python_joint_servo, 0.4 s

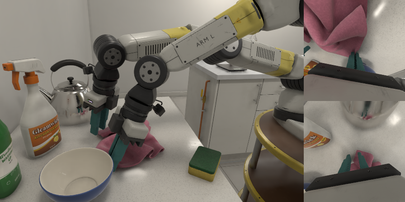R joints -4 69 16 31 -37 75 -130, 857 -120 945, 19 -18 -96, -57 -82 4, 27. L joints -17 51 -9 73 -17 36 39, 815 49 929, 41 6 -91, -26 96 -5, 4. Camera 791 474 1278, -17 -91 -38, -98 17 3
right.servo_j([-0.065, 1.203, 0.277, 0.537, -0.647, 1.305, -2.264])
right.gripper.move(0.027)
left.servo_j([-0.299, 0.892, -0.159, 1.281, -0.301, 0.621, 0.679])
left.gripper.move(0.004)

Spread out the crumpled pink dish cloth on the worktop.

right.servo_j([-0.064, 1.187, 0.276, 0.556, -0.648, 1.300, -2.260])
left.servo_j([-0.298, 0.892, -0.159, 1.281, -0.301, 0.621, 0.679])
left.gripper.move(0.005)
